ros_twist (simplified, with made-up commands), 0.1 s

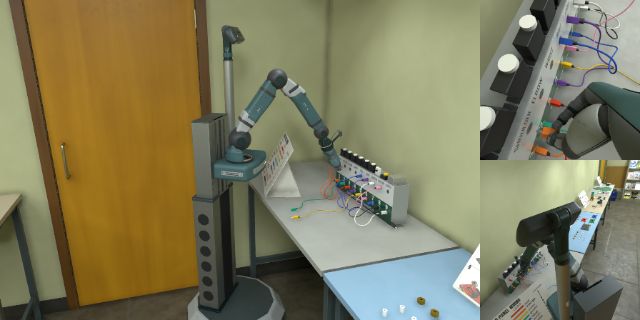R 509 289 152, 14 74 -66, 38 -66 -65, 0, tips 14 37 123, 16 57 125, 7 45 63. Base. Camera 742 -1708 812, -36 89 -30, 93 36 -3

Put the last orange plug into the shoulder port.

twist: {linear: {x: 0.011, y: 0.005, z: 0.021}, angular: {x: 0.10, y: -0.07, z: -0.10}}
gripper: {position: 0.000}
thumb: {thumb_x: 0.000, thumb_y: 0.000, thumb_z: 0.000}
index: {index_x: 0.000, index_y: 0.000, index_z: 0.000}
middle: {middle_x: 0.000, middle_y: 0.000, middle_z: 0.000}
cmd_vel: {linear: {x: 0.000, y: 0.000}, angular: {z: 0.00}}
